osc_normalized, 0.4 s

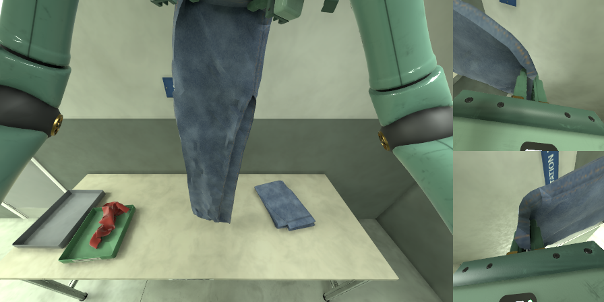R 571 -62 1880, 85 49 -18, -26 10 -96, 8. L 572 74 1896, 85 -45 -28, 26 -10 96, 8. Base. Head 0 37. Camera 98 0 1817, 80 0 -60, 0 -100 0

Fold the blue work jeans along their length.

[0.000, 0.000, 0.000, 0.000, 0.000, 0.000, 0.91, 0.000, 0.000, 0.000, 0.000, 0.000, 0.000, 0.88, 0.000, 0.000, 0.000, 0.000, 0.000]
